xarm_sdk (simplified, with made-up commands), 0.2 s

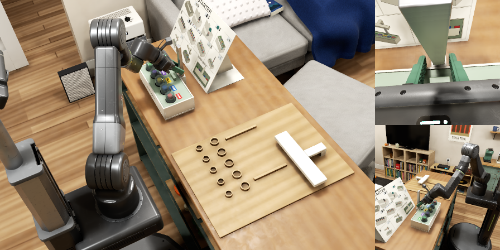R 519 483 117, 65 -1 -76, -1 -100 1, 40. Base. Camera 7 -916 1432, 23 62 -75, 90 -43 -8
arm.set_servo_cartesian([518.7, 483.4, 117.1, 179.5, -40.4, -0.3])
arm.set_gripper_position(308)
base.move(0.0, 0.0, 0.0)

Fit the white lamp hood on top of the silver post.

arm.set_servo_cartesian([509.6, 483.6, 121.9, 179.5, -40.4, -0.3])
base.move(0.2, -0.2, 0.0)
